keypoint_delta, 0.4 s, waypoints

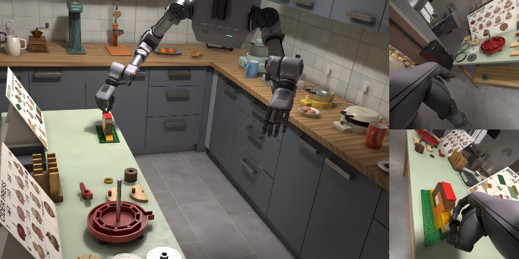R -362 802 1938, 0 100 0, -41 0 -91, 3, tips 16 32 108, 22 57 110, 5 44 64, -12 42 57, -28 39 52. L 331 551 1351, 0 100 0, 40 0 91, 96, tips 15 12 123, 26 -105 124, 5 -106 125, -16 -106 122, -40 -102 103. Base. Camera 1730, 4 40 92, 99 -10 0

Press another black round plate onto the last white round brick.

R500502500498500496502500504t501504499i500495498m500500501r500499501l500499500 L500500500t500500500 B500500500
